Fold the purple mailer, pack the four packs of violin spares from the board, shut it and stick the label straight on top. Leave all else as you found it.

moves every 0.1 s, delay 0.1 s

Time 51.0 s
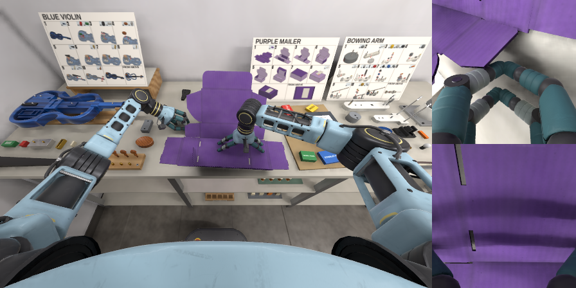C555 R529635338500600500400500500112t519405612i519594613m481594613r481405612e592570296 L465628366570571509430571491000t519505630i519495630m481492632r481500628e417584287 E500555

L506494465500505500500
L510489465500510500500
Ri500499501 L517485467499513500500
Rm500501499 L521485469499513500500
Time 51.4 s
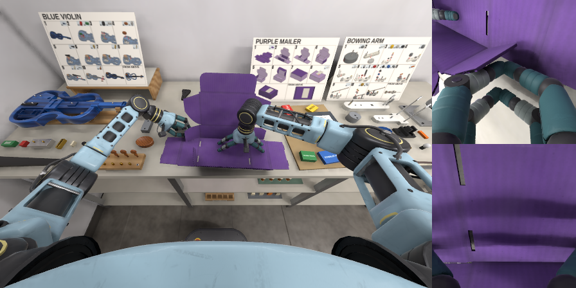C555 R529635338499600500400499500112t518405612i519593614m481594613r481405612e592570296 L468626355570571506429570495000t519505630i519495630m481492632r481500628e410587279 E500555

L524488469499510499500
Ri500499501r500501500 L526492469
L529496472500503499500
Rt500501501 L533499477
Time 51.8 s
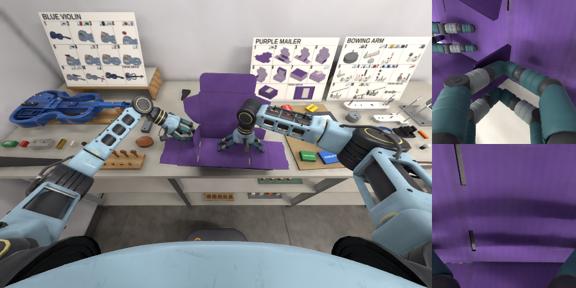C555 R529635338500600500400500500112t518405612i519595612m481595612r481406613e592570296 L476622345571571499429571501000t519505630i519495630m481492632r481500628e408588276 E500555

Ri500498502 L535503488
Rr500499499 L536508500
Ri500497502 L532511510
L526513516
